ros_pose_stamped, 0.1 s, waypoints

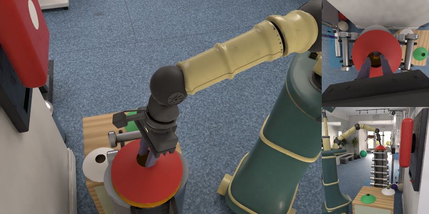R 644 -333 1244, 22 -13 -97, -50 -87 0, 28. Camera 921 -114 1840, -55 -35 -76, -54 84 0
pose: {position: {x: 0.6439, y: -0.3328, z: 1.2436}, orientation: {x: 0.958, y: -0.255, z: 0.126, w: 0.036}}
gripper: {position: 0.0282}

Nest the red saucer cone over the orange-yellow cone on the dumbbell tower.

pose: {position: {x: 0.6462, y: -0.3312, z: 1.2379}, orientation: {x: 0.958, y: -0.255, z: 0.126, w: 0.036}}
gripper: {position: 0.0336}
